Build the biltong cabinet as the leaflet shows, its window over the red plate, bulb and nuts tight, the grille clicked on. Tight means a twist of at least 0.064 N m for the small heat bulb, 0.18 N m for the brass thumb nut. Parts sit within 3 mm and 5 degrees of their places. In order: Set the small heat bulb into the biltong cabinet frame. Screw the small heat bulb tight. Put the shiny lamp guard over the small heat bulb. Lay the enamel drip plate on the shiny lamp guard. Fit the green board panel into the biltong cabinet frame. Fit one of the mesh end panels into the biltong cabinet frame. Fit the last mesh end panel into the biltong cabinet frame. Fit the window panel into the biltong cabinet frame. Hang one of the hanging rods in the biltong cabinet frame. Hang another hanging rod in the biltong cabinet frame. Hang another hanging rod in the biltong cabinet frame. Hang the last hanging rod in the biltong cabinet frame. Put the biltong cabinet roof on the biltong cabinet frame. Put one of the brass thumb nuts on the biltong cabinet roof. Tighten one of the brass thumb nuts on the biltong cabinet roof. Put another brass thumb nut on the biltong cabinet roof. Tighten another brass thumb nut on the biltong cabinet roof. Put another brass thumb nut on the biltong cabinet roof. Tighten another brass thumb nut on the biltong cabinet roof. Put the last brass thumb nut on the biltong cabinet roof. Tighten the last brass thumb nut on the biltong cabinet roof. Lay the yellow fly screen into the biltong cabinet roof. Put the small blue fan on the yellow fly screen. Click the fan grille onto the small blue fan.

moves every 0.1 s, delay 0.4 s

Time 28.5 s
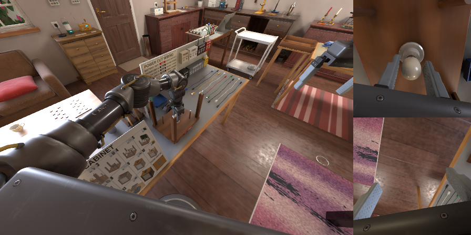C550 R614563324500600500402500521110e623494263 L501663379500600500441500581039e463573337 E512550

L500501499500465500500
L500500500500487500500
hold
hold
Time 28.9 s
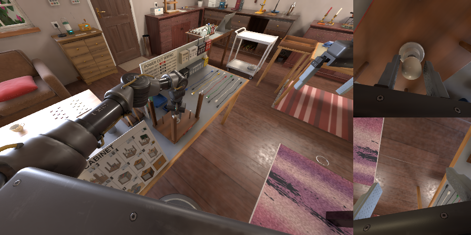C550 R614563324500600500402500521110e623494263 L501662379500600500401500511039e463573337 E512550

L499500500500524500485
L499500500500547500500e497490502
L500500499500557500500
L500499499500556500500
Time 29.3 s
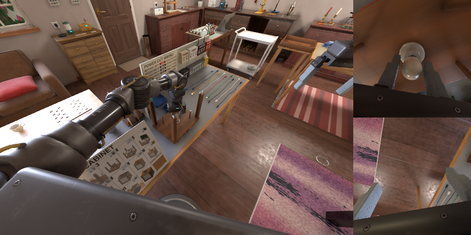C550 R614563324500600500402500521110e623494263 L501662379500600500402500479039e464574336 E512550

L499499499500557500500
L499499500500557500500
L499499500500557500500
L499499500500557500500e502487501
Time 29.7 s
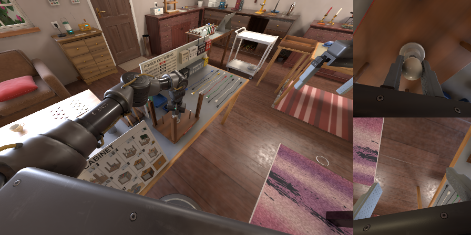C550 R614563324500600500402500521110e623494263 L501662378500600500405500532029e463571337 E512550

L499499500500557500500
L499499500500557501500
L498499501500557501500e503497499
L498499501500558500500e499502500
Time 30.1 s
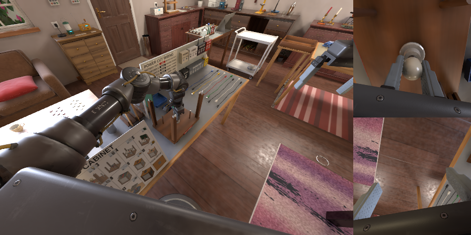C550 R614563324500600500402500521110e622494263 L501663378500600500460500592028e463567337 E512550

L498499501500558500500e498503500
L498499502500557500500
L499499502500556500500e502500499
L499499502501556500500e501500501
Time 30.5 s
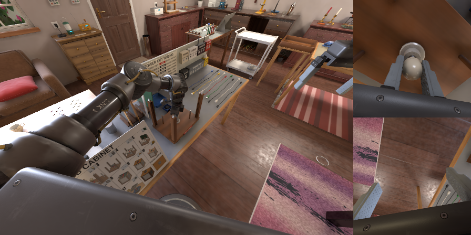C550 R614563324500600500402500521110e622494263 L501663378500600500540500592028e464564338 E512550

L500499502501557500500e500501500
L500499502501557500500e500500500
L500499501501558500500e500498501
L500499501501558500500e499499501
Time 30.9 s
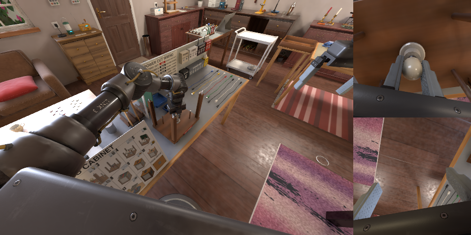C550 R614563324500600500402500521110e623494263 L501663379500600499595500532028e464564338 E512550

L500499501500557500500e500500499
L500500501500557500500e500501499
L500500500500557500500e499501499
L500499500500557500500
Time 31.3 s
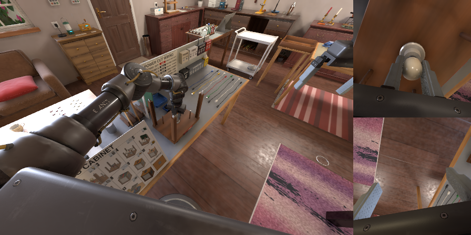C550 R614563324500600500402500521110e623494263 L501663378500600500587500451028e464564338 E512550

L500499500500557500500e499498500
L501499499500551500514e500500500
L501499499500511499511
L501499500500469500500
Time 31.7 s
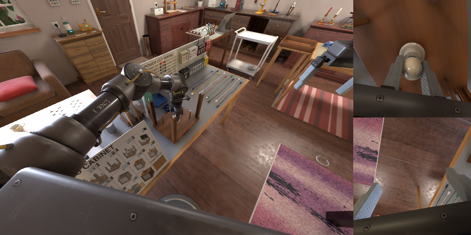C550 R614563324500600500402500521110e623494263 L501663379500600500524500403028e464564338 E512550

L499500500500446500500
L500501500500443500500
L499501500500442500500
L500500500500442500500
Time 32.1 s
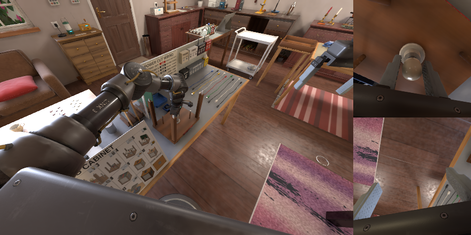C550 R614563324500600500402500521110e623494263 L502663378500600500467500406043e464564338 E512550

L499499501500442500500
L499500500500443500500
L500500500500442500500e500504499
L500500500500442500500e501500500
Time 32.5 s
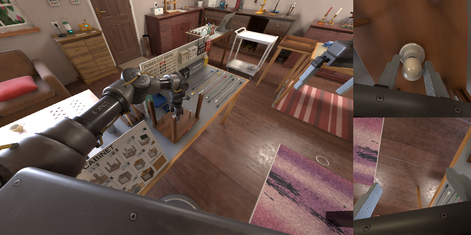C550 R614563324500600500402500521110e623494263 L502663378500600500545500410039e463569337 E512550

L500500500500443500500e501499500
L500500500500442500500
L500500500500441500500e500500500
L500499499500442500500e500497502
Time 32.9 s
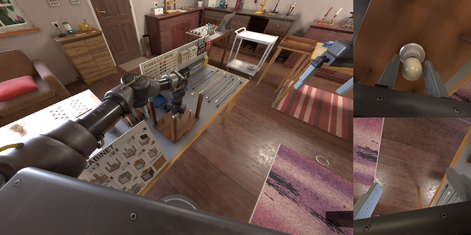C550 R614563324500600500402500521110e623494263 L501663379500600500596500474039e463573337 E512550

L499499500500443500500e499497501
L499500499500443500500
L499500499500442500500e500502501
L499500500500441500500e500499501
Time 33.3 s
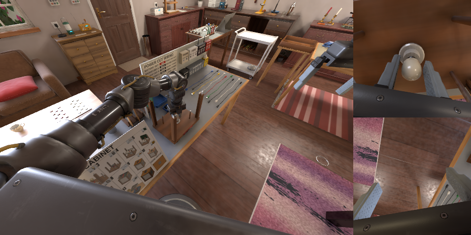C550 R614563324500600500402500521110e623494263 L501663379500600500584500554039e463573336 E512550

L500500501500442500500e501498500
L500501499500442500500e501500500
L500500499500442500500
L500499500500446500500e500500499
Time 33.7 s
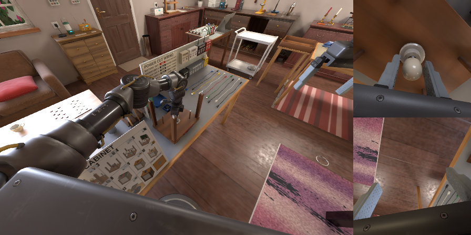C550 R614563324500600500402500521110e623494263 L501663378500600500517500599039e463573337 E512550

L500500500500466500500
L500499500500487500500
hold
hold
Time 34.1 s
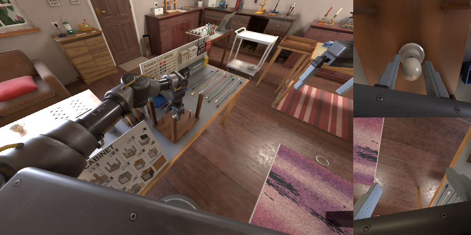C550 R614563324500600500402500521110e623494263 L501663379500600500438500578039e463573337 E512550

L500500500500524500485
L500500500500547500500
L500500500500557500500
L499500501500558500500
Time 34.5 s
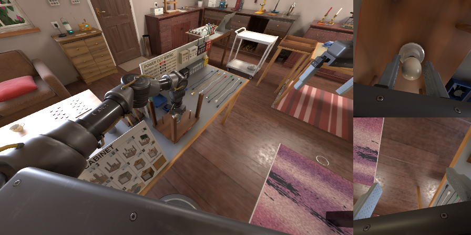C550 R614563324500600500402500521110e623494263 L501663379500600500417500555039e463573337 E512550

L499500501500557500500e502486502
L499500501500558500500
L499500501500558500500
L499500501500557500500
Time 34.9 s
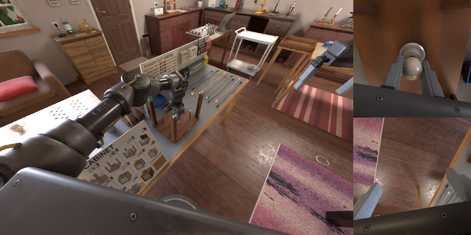C550 R614563324500600500402500521110e623494263 L501663379500600500456500590028e463571337 E512550

L499500501500558500500e502496500
L499500501501558501500e501502500
L499500502501558500500e499502500
L499500501500558500500e501499500
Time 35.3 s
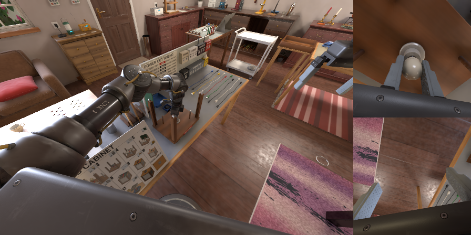C550 R614563324500600500402500521110e623494263 L501663379500600500537500593028e464566338 E512550

L499500501500558500500e501499500
L499500501501558500500e499500501
L499500501501558500500e499501501
L500500501500557500500e502501500
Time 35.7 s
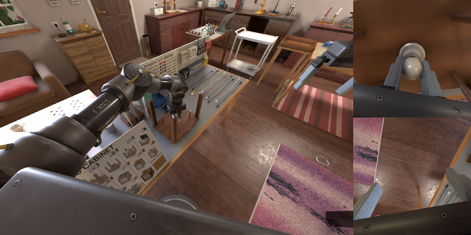C550 R614563324500600500402500521110e623494263 L501663379500600500590500544028e464565338 E512550

L500500501500557500500e502500500
L501500501500558500500e502500499
L501500501500559500500e501501499
L501500500500550500515
